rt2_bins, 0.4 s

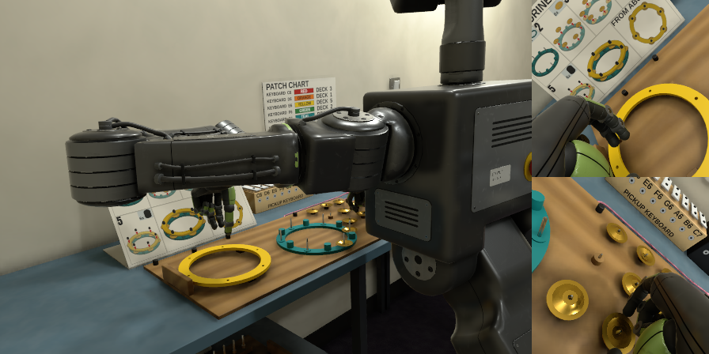R 515 -255 18, 0 -1 -100, 98 20 0, 23, tips 17 20 107, 17 73 108, 6 44 69, -10 40 61, -21 40 56. L 402 267 141, 0 0 -100, -100 0 0, 37, tips 15 -21 124, 24 -73 125, 7 -73 125, -10 -40 66, -21 -39 60. Base. Camera -398 610 439, 84 -49 -22, -51 -86 -7

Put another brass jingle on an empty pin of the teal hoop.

0 129 136 148 128 128 123 231 128 128 128 128 128 128 128 128 128 128 128 128 128 128 128 128 128 128 128 128 128 155 128 128 128 128 128 128 128 128 128 128 128 128 128 128 128 128 128 128
